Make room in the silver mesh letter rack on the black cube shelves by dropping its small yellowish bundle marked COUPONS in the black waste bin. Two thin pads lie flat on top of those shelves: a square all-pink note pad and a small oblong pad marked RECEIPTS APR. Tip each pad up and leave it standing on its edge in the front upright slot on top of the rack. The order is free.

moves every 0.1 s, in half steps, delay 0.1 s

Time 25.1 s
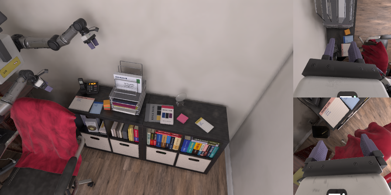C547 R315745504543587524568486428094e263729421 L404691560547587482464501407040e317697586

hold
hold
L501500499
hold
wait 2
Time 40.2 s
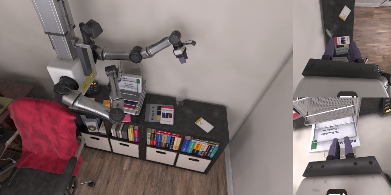C547 R445744523509590543402500522007e454742433 L570691518546587481462501408040e484697546

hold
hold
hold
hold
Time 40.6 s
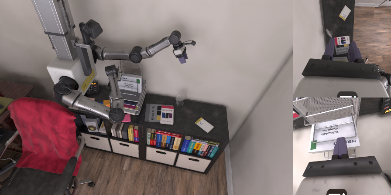C547 R445744524509590543402500522000e454742433 L570690519546587481462501408040e484697546

hold
hold
R509516481506508511540
R517534461513520524540
R527552437521530536540
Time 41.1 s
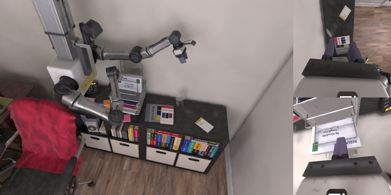C547 R447747520505588546405490528000e450747427 L570690519546587481462501408040e484697546

R535562423525538546540
R542572415528542552540
R543574411528544554540
R544574410530546556540
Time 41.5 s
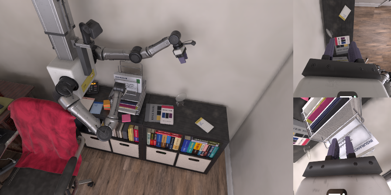C547 R455761502490576564427451548029e428763407 L570690519546587481462501408040e484697546

R546574411530546556540
R542574421525548557540
R535572434520548560540
R526568453516550565534
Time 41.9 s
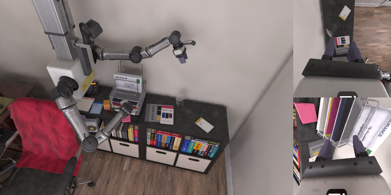C547 R464777485487557581475419553065e409770397 L570690518546587481462501408040e484697546

R515564470509550569500
R503562491500548572500
R493558507496546574500
R488554519493544574500
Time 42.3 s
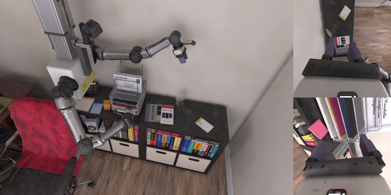C547 R465790482490549587539421548090e401775397 L570690518546587481462501408040e484697546

R485552524492542575500
R484552526491542577500
R484552526491542577500
R484548523490540571500
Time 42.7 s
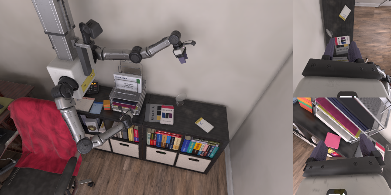C547 R462802487490548587586461532090e399778400 L570690519546587481462501408040e484697546

R486542520492536564500
R489532514494528550500
R493524510497520533500
R497512506498510517500
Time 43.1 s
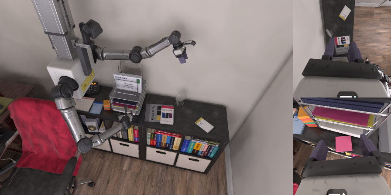C547 R459809490490548587599498513090e398780403 L570690519546587481462501408040e484697546

hold
R500498500
hold
R500504500
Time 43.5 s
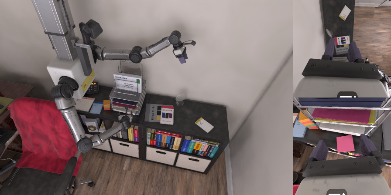C547 R459809491490549587599500511090e398781403 L570690519546587481462501408040e484697546

R500522503
R499544504
R499562504501498499500
R500570506
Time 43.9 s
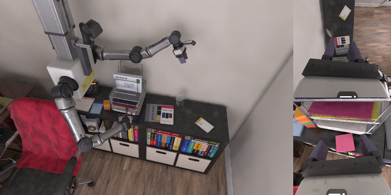C547 R459818491490548587599500512090e397783406 L570690519546587481462501408040e484697546

R502558504
R500542503
R500530500
R499524499
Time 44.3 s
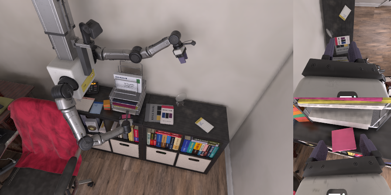C547 R459828492489548587599499512090e397786410 L570690519546587481462501408040e484697546

R500522500
R500520500
R500512500
hold
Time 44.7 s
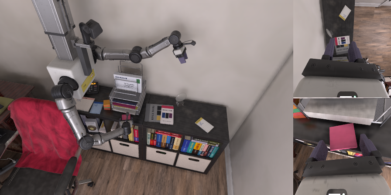C547 R459832492489548587599499512090e396787412 L570690519546587481462501408040e484697546

hold
R500500500500498500460
R500500500500498500460
R500500500500500500460
R500500500500502500460
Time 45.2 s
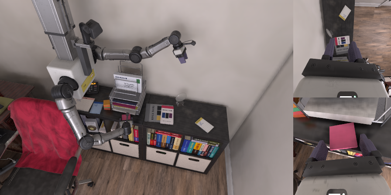C547 R459832492489548587599499513081e397787412 L570690519546587481462501408040e484697546

R500500500500500500460
R500500500500500500490
R500500500500500500490
R500500500500500500490
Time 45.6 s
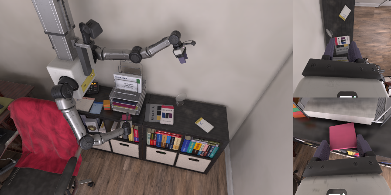C547 R459832492489548587599499513075e397787412 L570690519546587481462501408040e484697546

hold
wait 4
R502484477497500500500
R507466455494500497500
R517438442491492480500
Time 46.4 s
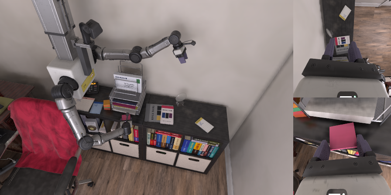C547 R460829488489550586599499513075e396785408 L570690519546587481462501408040e484697546

R526418447489480465500
R536404462490466446500
R540402478493454432500
R541402486495448427500
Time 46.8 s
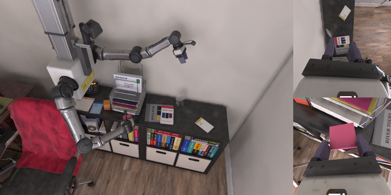C547 R466809479491560580587465536075e401776399 L570690519546587481462501408040e484697546

R537402491494446428500
R527402501493446429500
R515402517491444431500
R499402535491440434500
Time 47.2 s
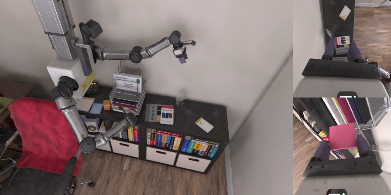C547 R472788479494568573537434565075e411768396 L570690518546587481462501408040e484697546

R484402551488440437500e558458506
R469402564486438440500
R461402573483438440500
R459402577483438442500
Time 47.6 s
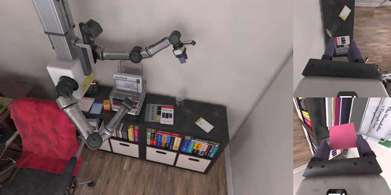C547 R467767492497578563472439574075e425759400 L570690518546587481462501408040e484697546

R458402579483436442500
R451412580482434444500
R444426579480434445500
R437446578480438451500
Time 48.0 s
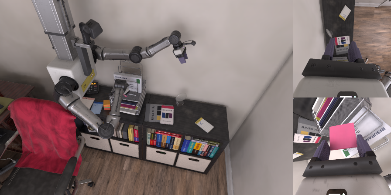C547 R456749509504586551420472554075e444746413 L570690518546587481462501408040e484697546

R434464570482442458500
R443482554485454469500
R459492538490468479500
R479498519496484490500
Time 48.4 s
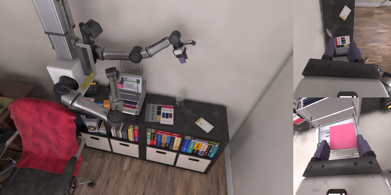C547 R444744521510590543403499524075e454736428 L570690519546587481462501408040e484697546

hold
hold
hold
R505510527499500501500
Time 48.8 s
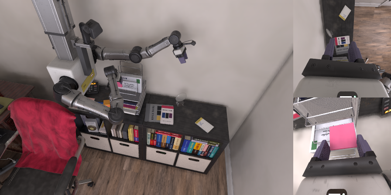C547 R444744522510590543403500522075e454736429 L570690518546587481462501408040e484697546

R510522551
R510538559
R508554549
R505570530
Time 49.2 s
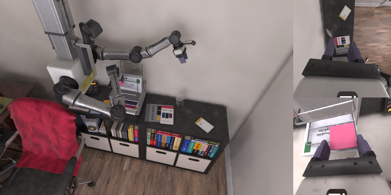C547 R446752533509590542402500522075e455740438 L570690519546587481462501408040e484697546

R502576513
R503568503
R501556501
R501540501
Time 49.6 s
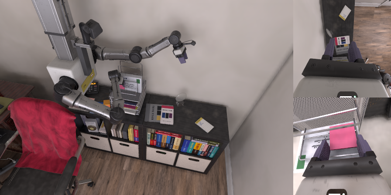C547 R446766535509590543402500522075e451748437 L570690518546587481462501408040e484697546

R500528503
R500524500
R500522500
R500512500
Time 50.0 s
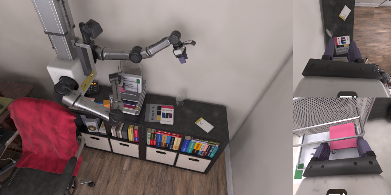C547 R446772535510590543402500522075e450751437 L570690519546587481462501408040e484697546

hold
hold
R500502500500500500514
R500502500500500500510
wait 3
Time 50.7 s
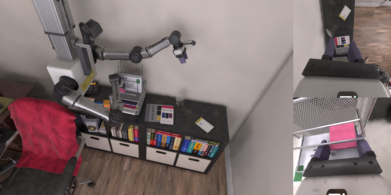C547 R446772535509590543402500522078e450752436 L570690519546587481462501408040e484697546

hold
R500486500
R500460494
R497444480
